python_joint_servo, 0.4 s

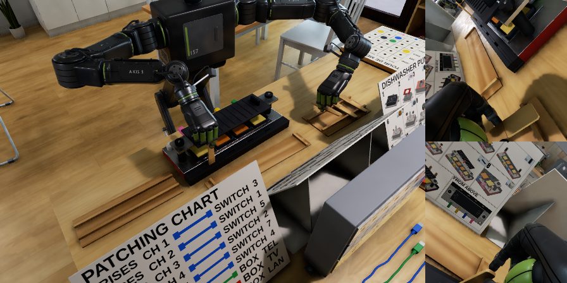R joints 107 57 -104 122 57 -65 68, 501 -196 134, 13 -1 -99, 99 10 13, 4, tips 15 32 124, 16 58 125, 7 45 64, -10 43 57, -22 41 51. L joints 89 62 -92 89 119 -64 -69, 501 277 72, 14 2 -99, -9 100 1, 9, tips 15 -29 124, 16 -63 125, 7 -43 67, -10 -40 60, -21 -39 54. Torso joints 406. Base. Camera 1064 -454 767, -63 30 -71, 47 88 -5
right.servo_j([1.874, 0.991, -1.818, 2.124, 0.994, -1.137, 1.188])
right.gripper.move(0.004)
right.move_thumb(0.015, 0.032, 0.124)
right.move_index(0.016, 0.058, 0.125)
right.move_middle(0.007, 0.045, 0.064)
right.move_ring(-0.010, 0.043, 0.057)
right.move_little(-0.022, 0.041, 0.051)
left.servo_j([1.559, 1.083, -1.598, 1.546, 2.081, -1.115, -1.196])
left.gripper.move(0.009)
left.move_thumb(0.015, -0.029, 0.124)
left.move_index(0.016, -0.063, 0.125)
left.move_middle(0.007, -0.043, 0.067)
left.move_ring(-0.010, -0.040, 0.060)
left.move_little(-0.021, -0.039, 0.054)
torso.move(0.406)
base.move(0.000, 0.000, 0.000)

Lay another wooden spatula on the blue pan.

right.servo_j([2.015, 0.847, -1.759, 1.937, 1.323, -1.247, 1.035])
right.gripper.move(0.007)
right.move_thumb(0.015, 0.030, 0.124)
right.move_index(0.015, 0.064, 0.126)
right.move_middle(0.007, 0.043, 0.072)
right.move_ring(-0.010, 0.040, 0.061)
right.move_little(-0.021, 0.039, 0.058)
left.servo_j([1.657, 1.045, -1.640, 1.917, 1.683, -0.816, -0.777])
left.gripper.move(0.000)
left.move_thumb(0.016, -0.037, 0.122)
left.move_index(0.017, -0.056, 0.124)
left.move_middle(0.007, -0.044, 0.064)
left.move_ring(-0.010, -0.042, 0.057)
left.move_little(-0.021, -0.040, 0.053)
torso.move(0.404)
